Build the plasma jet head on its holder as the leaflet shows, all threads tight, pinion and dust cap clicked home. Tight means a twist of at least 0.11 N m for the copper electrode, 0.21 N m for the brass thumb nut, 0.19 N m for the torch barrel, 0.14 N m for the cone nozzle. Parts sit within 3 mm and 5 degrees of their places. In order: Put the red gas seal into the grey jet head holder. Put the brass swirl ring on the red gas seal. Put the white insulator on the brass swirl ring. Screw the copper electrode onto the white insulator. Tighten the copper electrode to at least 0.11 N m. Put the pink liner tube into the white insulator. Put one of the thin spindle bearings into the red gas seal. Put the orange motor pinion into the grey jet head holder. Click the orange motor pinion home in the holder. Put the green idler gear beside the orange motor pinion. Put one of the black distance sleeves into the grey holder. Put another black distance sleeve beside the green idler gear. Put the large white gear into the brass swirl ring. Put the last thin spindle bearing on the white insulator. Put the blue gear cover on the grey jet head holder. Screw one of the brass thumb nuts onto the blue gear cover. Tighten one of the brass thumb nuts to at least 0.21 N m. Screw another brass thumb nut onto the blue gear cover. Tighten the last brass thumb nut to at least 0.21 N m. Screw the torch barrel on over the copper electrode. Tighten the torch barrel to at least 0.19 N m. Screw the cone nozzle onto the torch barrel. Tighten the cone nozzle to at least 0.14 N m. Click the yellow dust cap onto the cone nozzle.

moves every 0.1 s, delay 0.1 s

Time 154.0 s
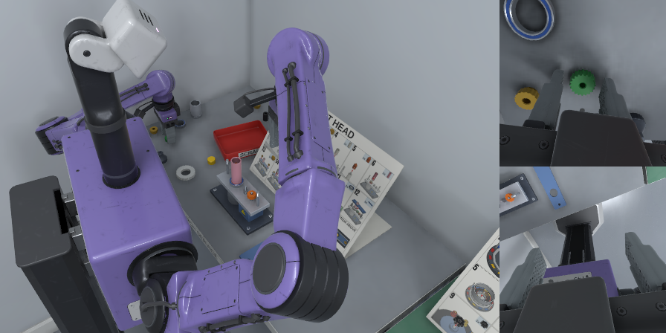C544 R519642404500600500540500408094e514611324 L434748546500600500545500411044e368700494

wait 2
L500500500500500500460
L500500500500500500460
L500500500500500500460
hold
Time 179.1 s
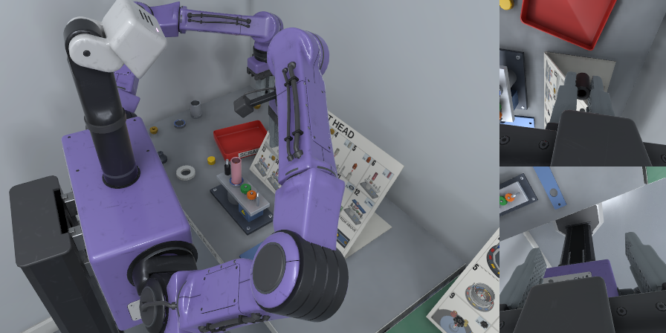C544 R519642404500600500540500408094e514611324 L513694527501600501584499554017e429632523

L494504427e500484491
L494510427e505479487
L493513427e510473482
L493514427e514469477
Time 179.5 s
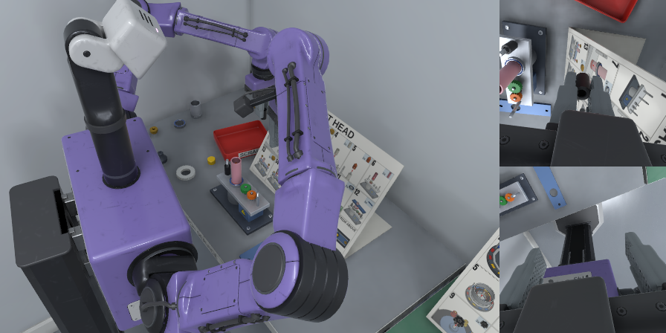C544 R519642404500600500540500408094e514611324 L511697501500600501584499554017e430627520

L493515427e518463470
L493516427e522459460
L493516427e525456450
L493516428e526457442
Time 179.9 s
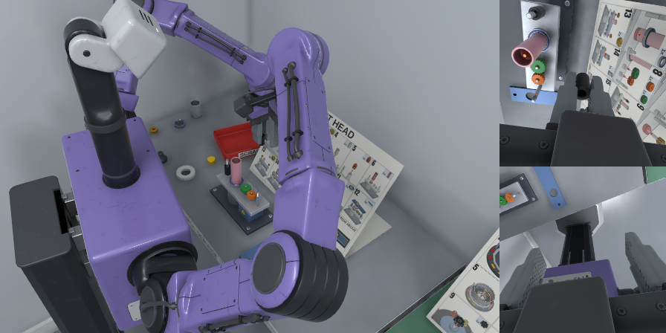C544 R519642404500600500540500408094e514611324 L509701481500600501584500554017e436614508

L494517430e527460435
L494519434e526467433
L495523447e525477440
L496525463e522486453
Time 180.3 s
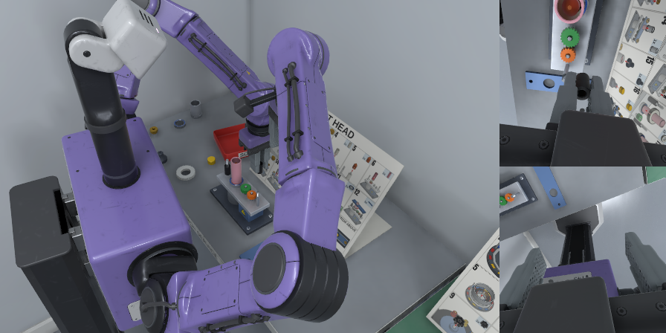C544 R519642404500600500540500408094e514611324 L507706460500600501584500554017e445603488

L498520479e516494470
hold
hold
hold
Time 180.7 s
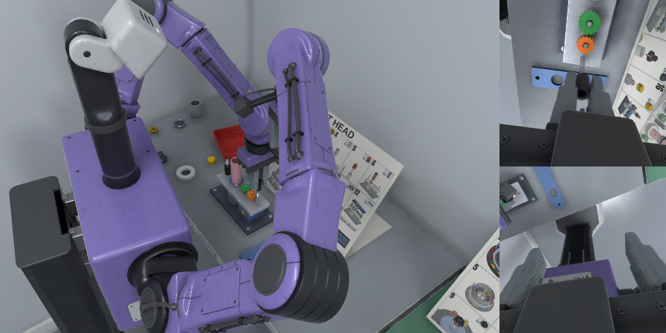C544 R519642404500600500540500408094e514611324 L507711455500600500584500554017e449601481

hold
hold
hold
hold
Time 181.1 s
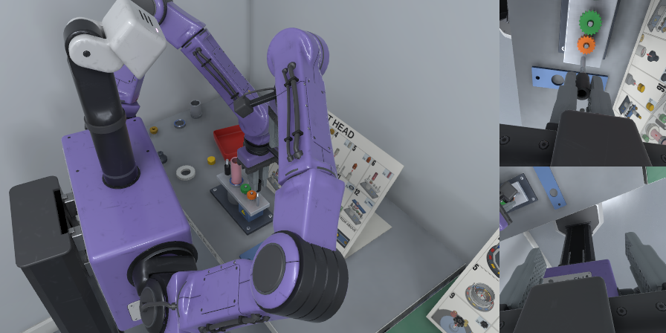C544 R519642404500600500540500408094e514611324 L507711455500600500584500554017e449601481

L501500500
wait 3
L500504499
L500508499
L500513500
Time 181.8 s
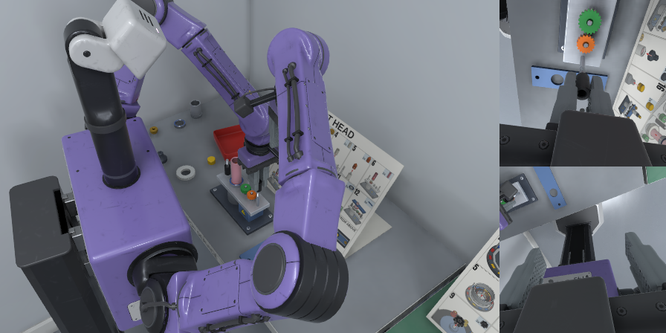C544 R519642404500600500540500408094e514611324 L507712455500600500584500554017e450602480

L500517500e511502491
L500525500e517503485
L501534499e523506479
L501535499e524507478
